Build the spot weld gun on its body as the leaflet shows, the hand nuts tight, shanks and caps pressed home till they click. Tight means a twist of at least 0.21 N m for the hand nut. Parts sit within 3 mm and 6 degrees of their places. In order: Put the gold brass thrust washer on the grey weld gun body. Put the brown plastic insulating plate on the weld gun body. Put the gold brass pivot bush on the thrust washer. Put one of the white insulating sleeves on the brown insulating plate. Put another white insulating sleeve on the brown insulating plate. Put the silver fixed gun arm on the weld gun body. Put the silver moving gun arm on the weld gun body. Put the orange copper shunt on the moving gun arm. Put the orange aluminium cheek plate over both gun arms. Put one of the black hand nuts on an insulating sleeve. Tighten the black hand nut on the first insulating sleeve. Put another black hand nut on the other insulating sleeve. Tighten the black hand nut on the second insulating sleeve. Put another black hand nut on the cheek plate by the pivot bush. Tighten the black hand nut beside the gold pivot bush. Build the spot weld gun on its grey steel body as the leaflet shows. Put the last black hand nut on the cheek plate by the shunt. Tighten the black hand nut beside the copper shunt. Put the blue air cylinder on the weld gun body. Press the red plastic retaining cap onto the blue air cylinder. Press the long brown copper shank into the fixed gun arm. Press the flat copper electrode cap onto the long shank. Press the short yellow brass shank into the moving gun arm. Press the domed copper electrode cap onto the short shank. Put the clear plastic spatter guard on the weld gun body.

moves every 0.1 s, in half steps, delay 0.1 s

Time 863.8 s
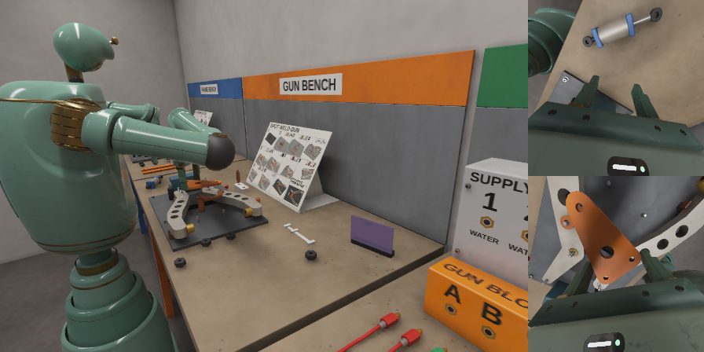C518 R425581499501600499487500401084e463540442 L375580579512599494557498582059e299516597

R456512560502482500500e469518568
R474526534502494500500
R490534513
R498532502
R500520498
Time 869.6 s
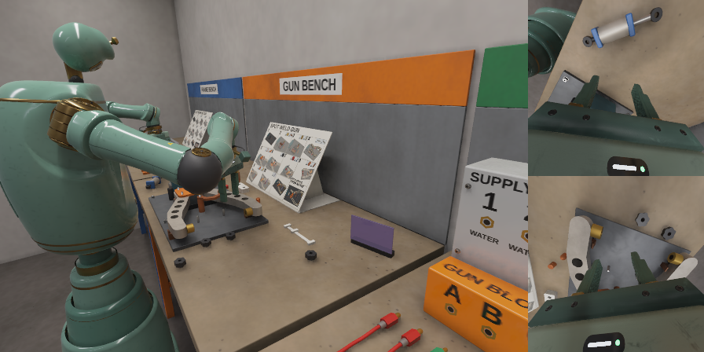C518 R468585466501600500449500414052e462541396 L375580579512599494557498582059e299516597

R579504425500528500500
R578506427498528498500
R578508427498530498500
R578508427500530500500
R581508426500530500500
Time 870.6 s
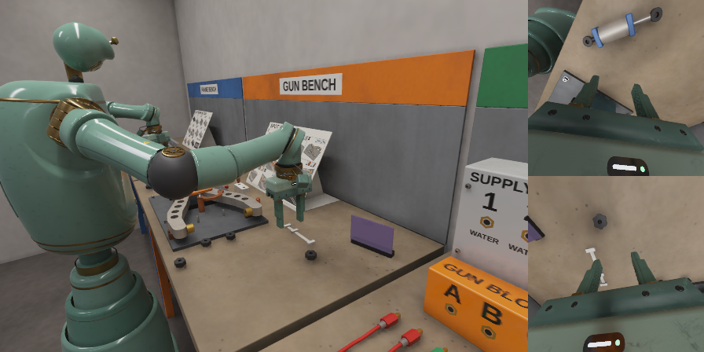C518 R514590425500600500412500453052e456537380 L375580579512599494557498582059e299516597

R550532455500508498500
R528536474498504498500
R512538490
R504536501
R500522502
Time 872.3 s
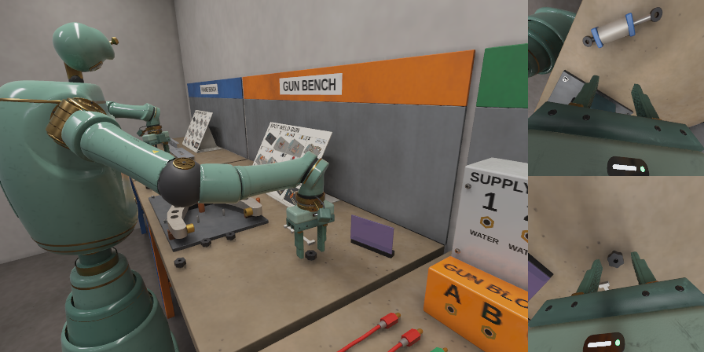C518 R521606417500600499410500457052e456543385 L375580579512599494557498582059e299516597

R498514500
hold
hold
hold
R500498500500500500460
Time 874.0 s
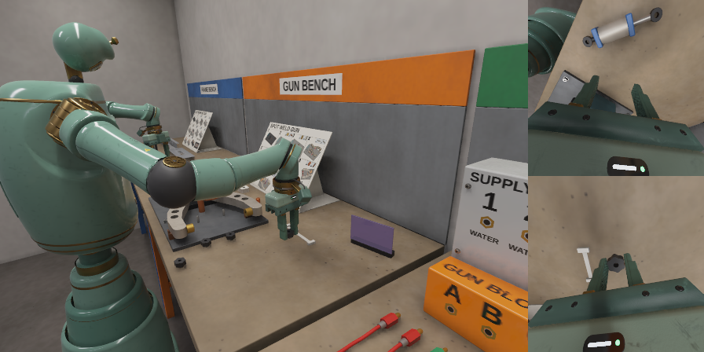C518 R506599431501600500427501432028e454541380 L375580579512599494557498582059e299516597

R429482564500428502500
R429480564500426502500
R427480563502426502500
R429482564502426500500
R429484564500426500500
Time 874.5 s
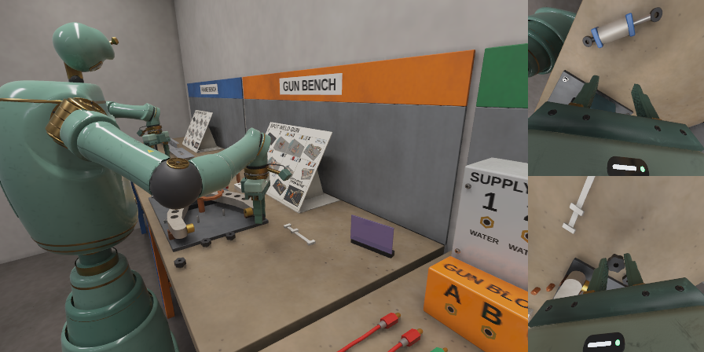C518 R485593449501600500492500400028e455543382 L375580579512599494557498582059e299516597

R431486564500426502500
R431486564500426502500
R434486562500426500500
R432486560500428500500e514520553
R430486562500428500500e513522559
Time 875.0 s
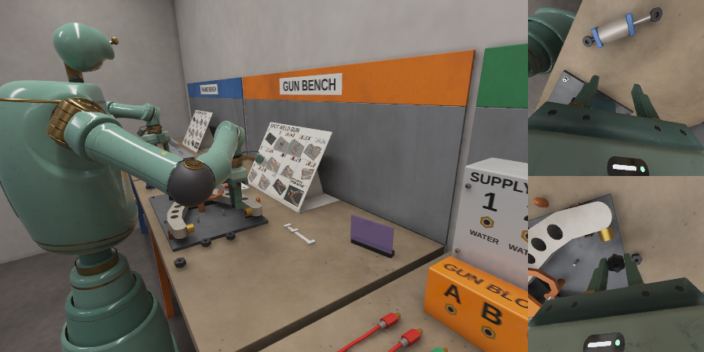C518 R466590465501600500558500418028e459547394 L375580579512599494557498582059e299516597

R427488563500428502500
R430486562500428502500
R432484562500428500500
R434484562502428500500
R431484564502428502500
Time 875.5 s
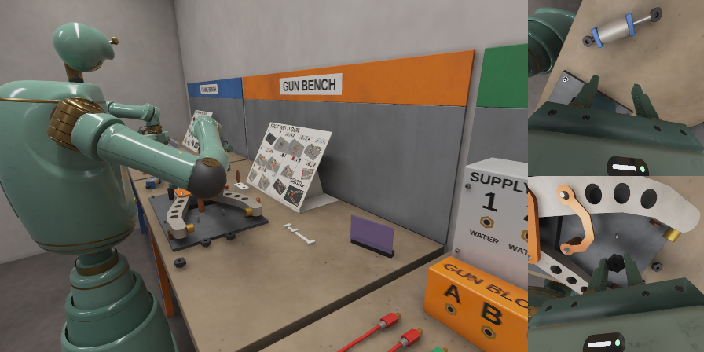C518 R447586482501600501596500473028e462549414 L375580579512599494557498582059e299516597

R432484562500428500500
R430482562500428500500
R430484562500428502500
R432484562500428500500e490488588
R431484564502430500500e486482589
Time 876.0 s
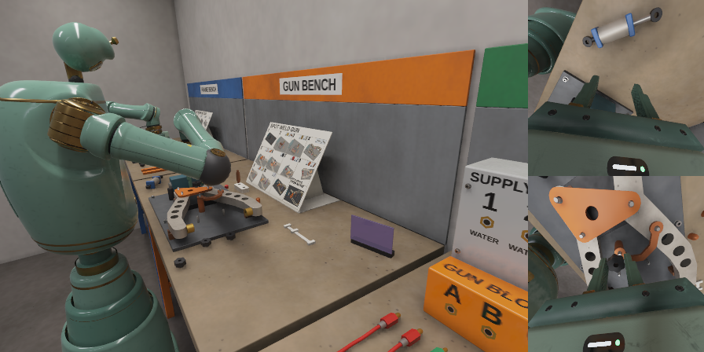C518 R429582498500600500592500540028e461548438 L375580579512599494557498582059e299516597

R427486567502434500500e480482592
R424494569502446502500e470486590
R427502565502462500500e459500583
R446514546502480500500
R470526526
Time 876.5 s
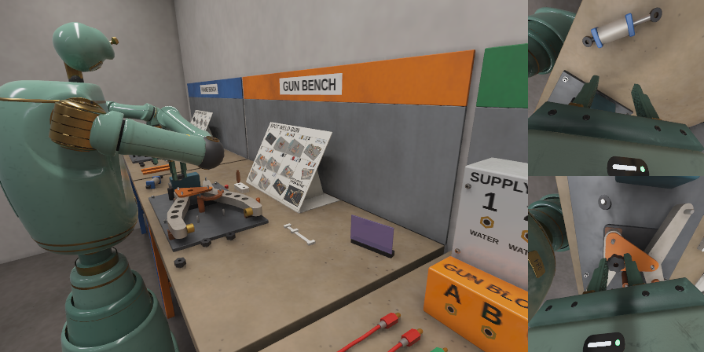C518 R411582514500600500566500575028e453546460 L375580579512599494557498582059e299516597

R488534510502500502500
R498534502
R500520498
hold
hold
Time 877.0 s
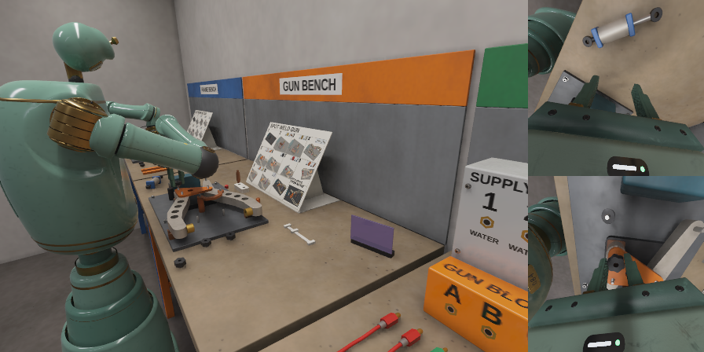C518 R410588516499600501566500575028e449553459 L375580579512599494557498582059e299516597

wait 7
R500502498
R500504498
R498506500
R498508500
R500510500
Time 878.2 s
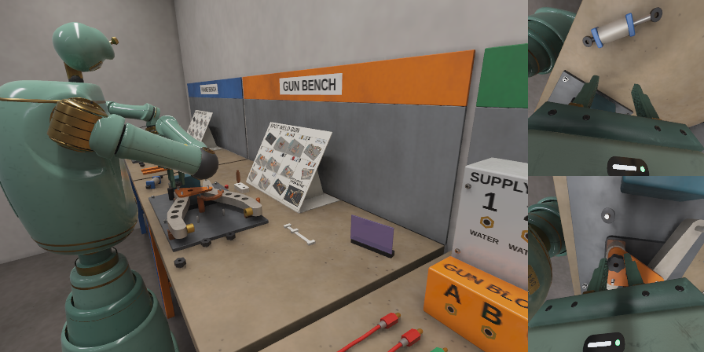C518 R410589516499600500566500575028e449553459 L375580579512599494557498582059e299516597

R502510498
R500508498
R500508498
R500500500
hold
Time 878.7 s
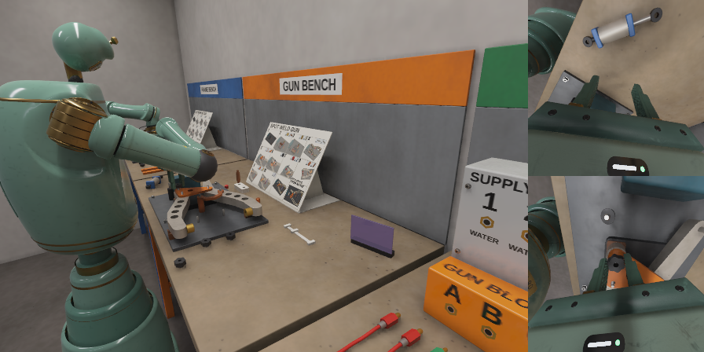C518 R410590516499600500566500575028e449555458 L375580579512599494557498582059e299516597

hold
hold
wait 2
R500498500500550500500
R500498500500598500500
R500498500500618500500e517462505
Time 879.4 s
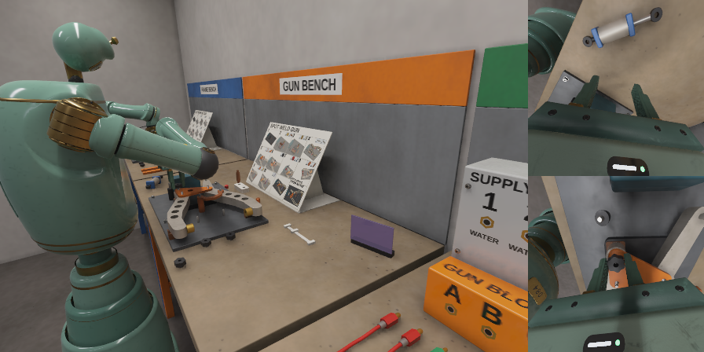C518 R409590516499600501582500557028e450553459 L375580579512599494557498582059e299516597

R500498500498620500500
R500498498498620500500e515462506
R500498498500620500500
R500498498500620500500
R500498498500620500500e509464506
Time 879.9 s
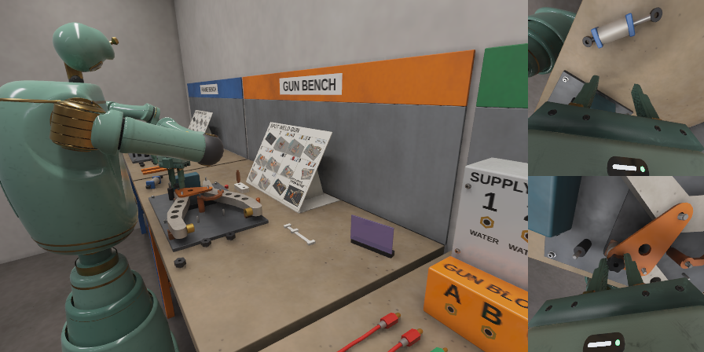C518 R409590516500600501581500442028e455541460 L375580579512599494557498582059e299516597

R500498498500620500500
R500498498500620500500
R500498498500620500500e507464505
R500498498500620500500
R500498498500620500500
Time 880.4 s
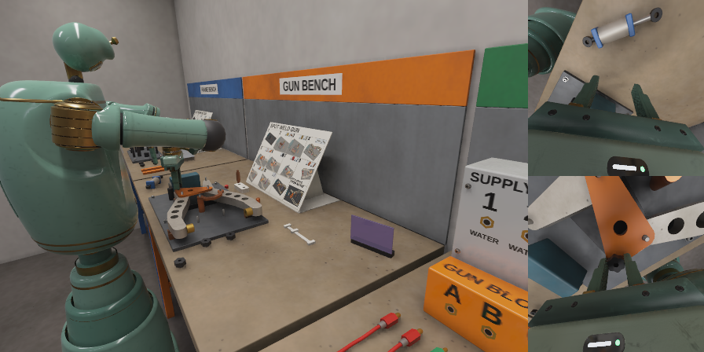C518 R409591517501600500483500401028e457531461 L375580579512599494557498582059e299516597

R500498498500620500500e503466505
R500498498500620500500
R500498498500618500500
R500498498500620500500e499466506
R500498500500620500500
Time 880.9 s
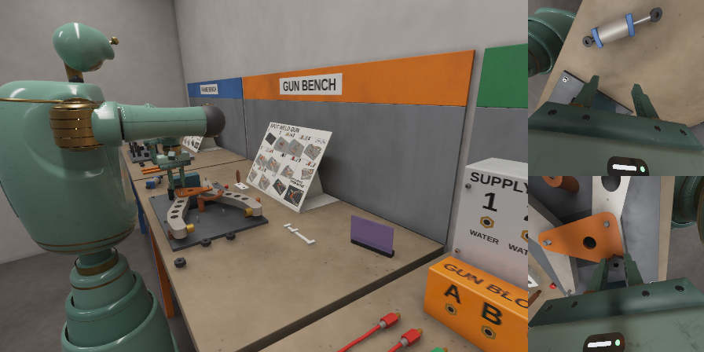C518 R410591517500600500408500461028e457523463 L375580579512599494557498582059e299516597

R500498498500620500500
R500498498500620500500
R500498498500620500500
R500498498500620500500e490464511
R500496498500620500500
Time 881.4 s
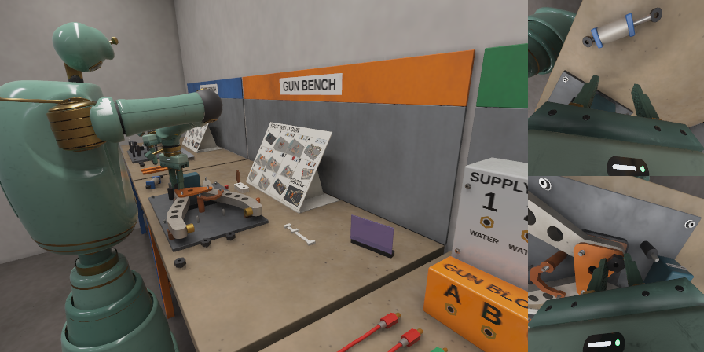C518 R410591516500600500425500566028e456513465 L375580579512599494557498582059e299516597

R500496498500602500514
R500496498500520500511
R500496500500430500500e507526495
R500500500500386500500
R500500500500380500500
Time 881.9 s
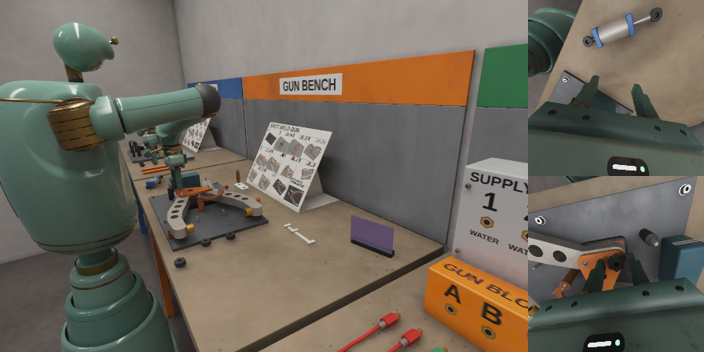C518 R410590516499600499438500578039e455510466 L375580579512599494557498582059e299516597

R500500500500380500500
R498500498500378500500e503542494
R498500498500380500500
R500502500500380498500
R500502500500380498500e501540494
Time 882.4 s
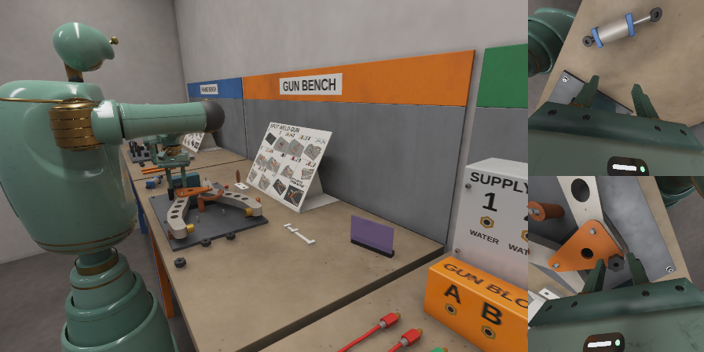C518 R410590517500600499406500467039e457522463 L375580579512599494557498582059e299516597

R500500500500380500500
R500500498500380500500
R500500500500378500500
R498500500500378500500e495538495
R498500500500380500500
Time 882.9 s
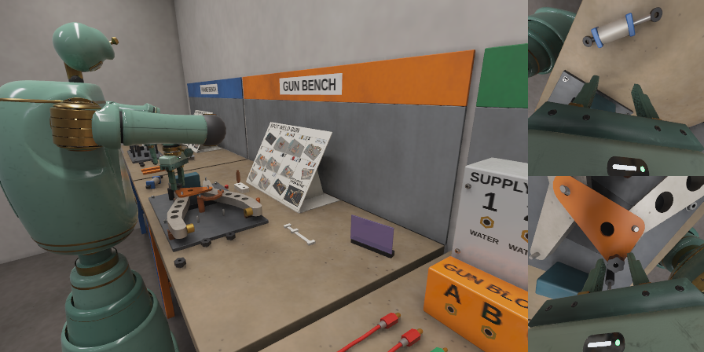C518 R409590517500600500489500401039e457532461 L375580579512599494557498582059e299516597

R500500498500380500500
R500500498500380498500e493538495
R500500500500380500500
R500500500500380500500
R500500500500380500500e487538494
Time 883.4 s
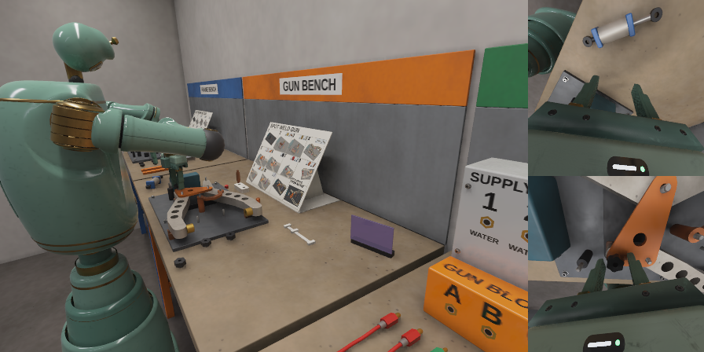C518 R409591516500600500585500447039e455541460 L375580579512599494557498582059e299516597

R498500500500380500500
R498500500500378500500
R500500500502378500500e485538496
R500500498500380500500
R500500498500388500500e482536497
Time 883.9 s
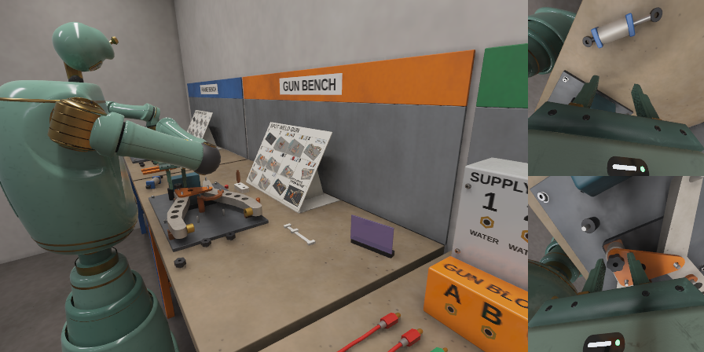C518 R410591515500600500590500544039e451549459 L375580579512599494557498582059e299516597

R498500500500430500500
R498500500500474500500
hold
hold
R500500500500552500460
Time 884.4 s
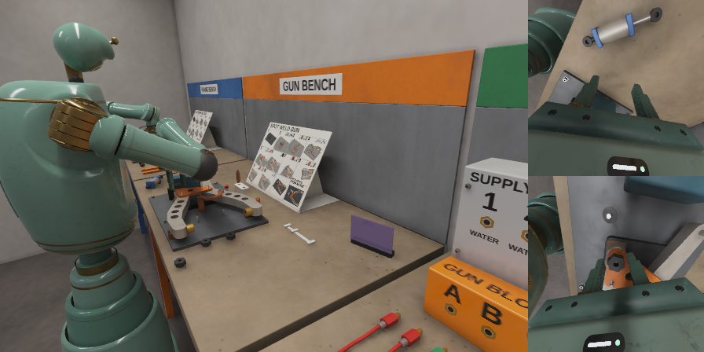C518 R410591515500600500563500578039e449554458 L375580579512599494557498582059e299516597

R500498500500602500500e516470502
R500498498500620500500
R500498498500620498500
R500498498500622500500e516464502
R500498498500622500500
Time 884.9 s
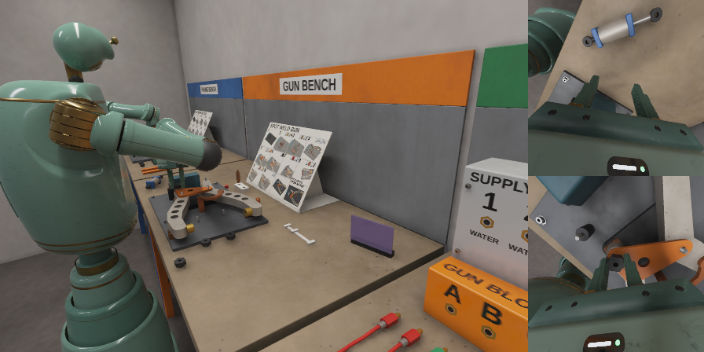C518 R409591516500600500600500497027e453547459 L375580579512599494557498582059e299516597

R500498498500622498500
R500498498500622498500e512462504
R502498498500620500500
R502498498500620500500
R502498498500622498500e507462507
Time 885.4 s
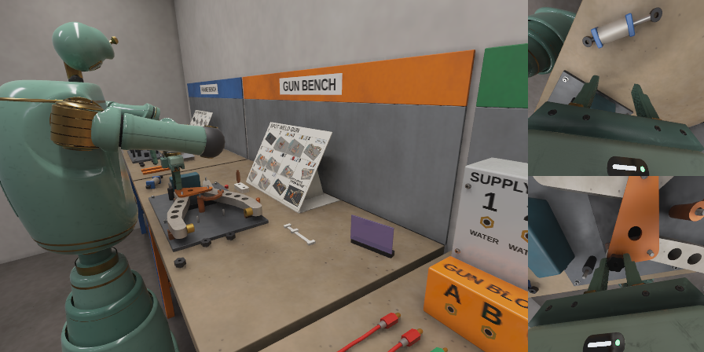C518 R409591516500600500530500405027e456536460 L375580579512599494557498582059e299516597

R502498498500622498500
R502498498500620500500
R502498498498620500500e503464507
R503498496498622500500
R503498496500622500500
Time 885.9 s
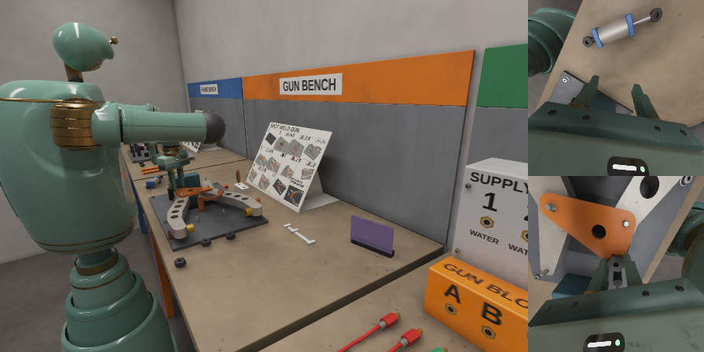C518 R409591517500600500426500432027e457526462 L375580579512599494557498582059e299516597

R503498496498620500500
R503498496498620500500e496464510
R501498496500620500500
R501498496500622500500
R501498496498622500500e492462511
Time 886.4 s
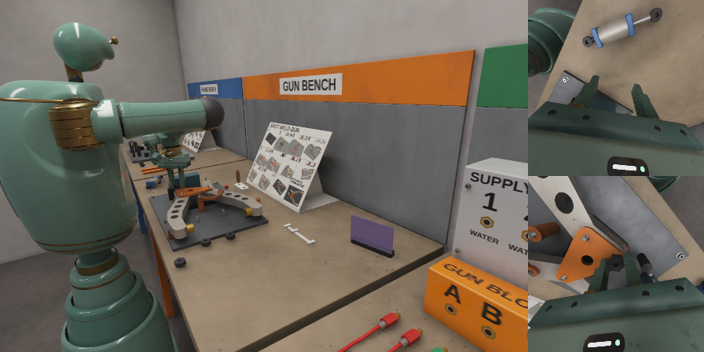C518 R410591517500600500407500537027e456516464 L375580579512599494557498582059e299516597

R501498496498620500500
R501498496500620500500
R500496498500604500515
R500496498500522500513
R500496498500432500500e507526493
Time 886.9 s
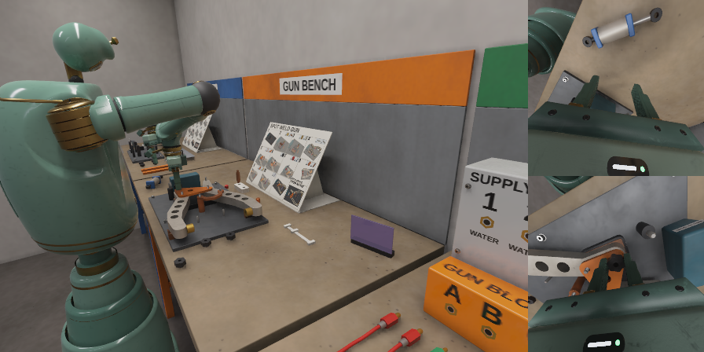C518 R410591516500600500464500593039e454508466 L375580579512599494557498582059e299516597

R498498498500388500500
R498500498498378500500
R500500498498378500500
R500500500500380500500e508542489
R498502500500380500500
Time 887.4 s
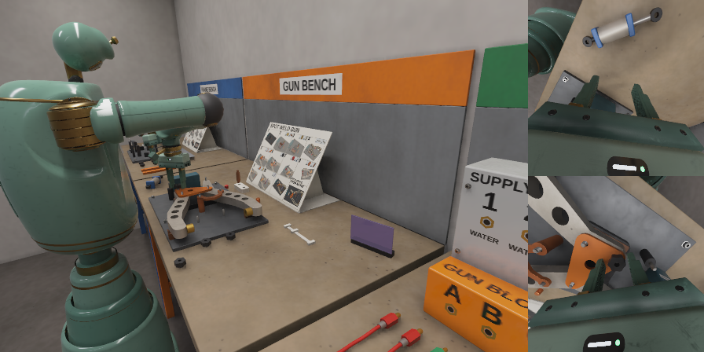C518 R410591517500600499401500511040e457518464 L375580579512599494557498582059e299516597

R498502500500380500500
R500500500500380500500
R500498500500380500500e501538492
R500500500500378500500
R500500500500378500500
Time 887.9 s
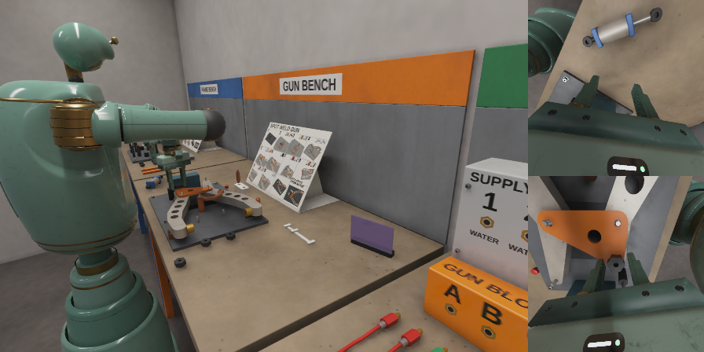C518 R409591517500600499438500422040e457526462 L375580579512599494557498582059e299516597

R500500500500380498500e495536495
R498500500500380500500
R498500498500380500500
R500500498500380500500e493538493
R500500500500380500500
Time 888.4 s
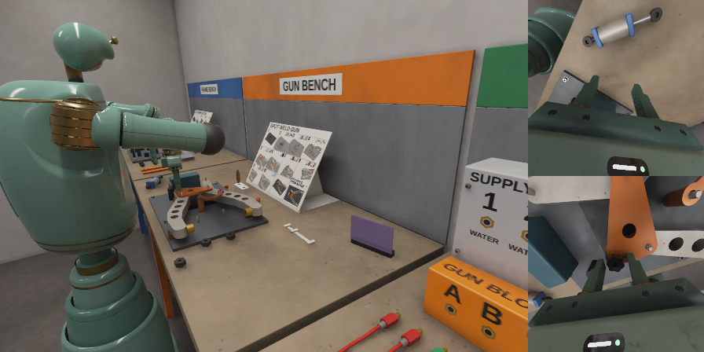C518 R409591516500600500554500416040e455538460 L375580579512599494557498582059e299516597

R500500500500380500500
R498500500502380500500e489536494
R498500498500380500500
R500500498500380500500e485538496
R500500500500380500500
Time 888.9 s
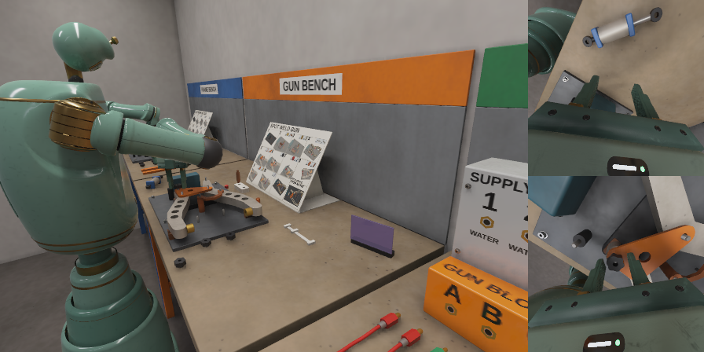C518 R409591515500600500599500512040e452547459 L375580579512599494557498582059e299516597

R500500500500380500500
R500500500500388500500e482536497
R498500500500428500500
hold
R500500498
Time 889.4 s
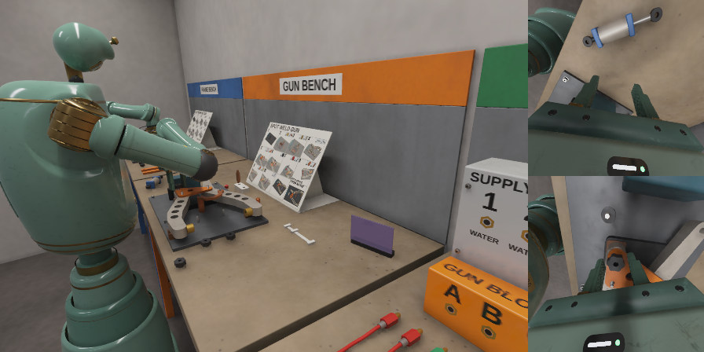C518 R410591515500600500563500578040e449554458 L375580579512599494557498582059e299516597

hold
R500500498500508500460
R498498500500550500500
R498498500500596500500e514472502
R498498500500616500500
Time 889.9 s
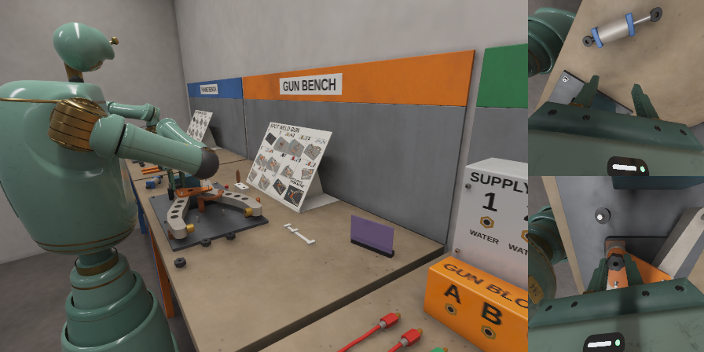C518 R410591515500600500581500559028e450553458 L375580579512599494557498582059e299516597

R500498502500620500500
R500498502500620500500e515464504
R502498502500620498500
R502498502500622498500
R504498501500622498500e512466504
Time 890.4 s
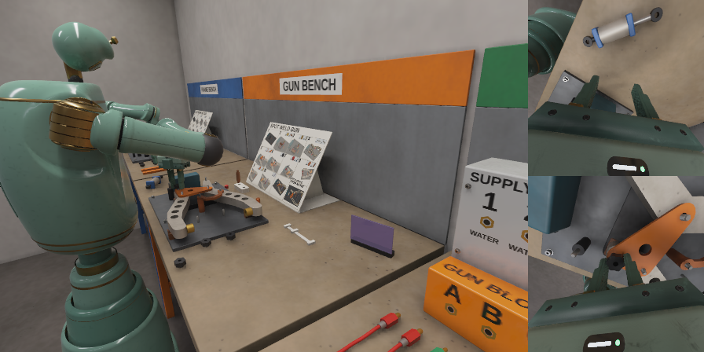C518 R409591516500600500583500444028e455541460 L375580579512599494557498582059e299516597

R504498501500620498500
R504498501500620498500
R504498499500622498500e507462505
R504498499500622498500
R504498499498620498500
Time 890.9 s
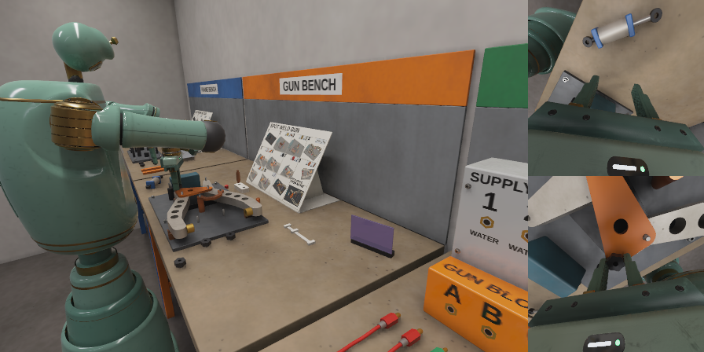C518 R408591517500600500485500401028e457532461 L375580579512599494557498582059e299516597

R505498497498620498500e503462507
R505498497500620498500
R505498495500620500500
R503498494498620500500
R503498494498620500500e499464508
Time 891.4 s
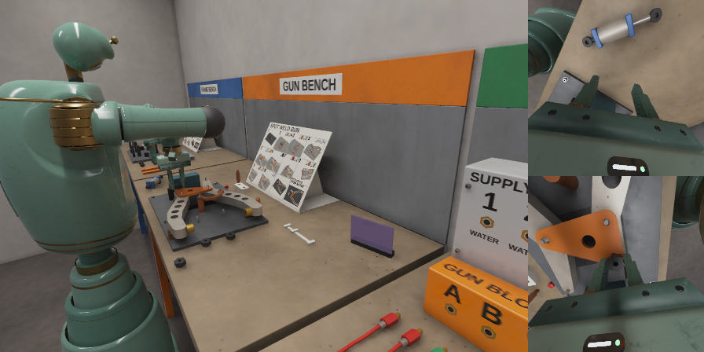C518 R410591517500600500404500471028e457522463 L375580579512599494557498582059e299516597

R501498494498622500500
R501496494498622500500
R501496494498620500500e495462507
R499496494498620500500
R499496496500620500500
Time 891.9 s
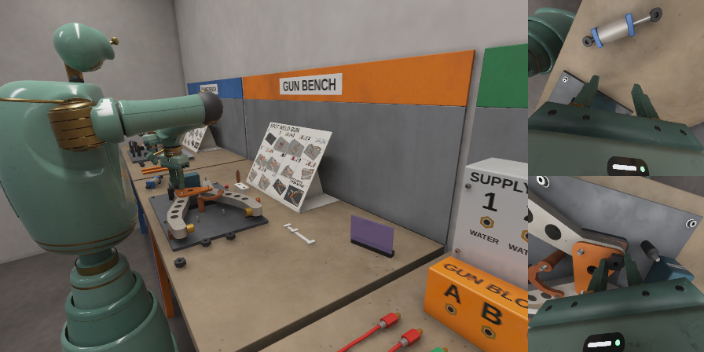C518 R411591517500600500433500574028e455513465 L375580579512599494557498582059e299516597

R499496496500604500515
R499496496500522500512
R498496498500432500500e507526493
R498500498500386500500
R500502498498378500500
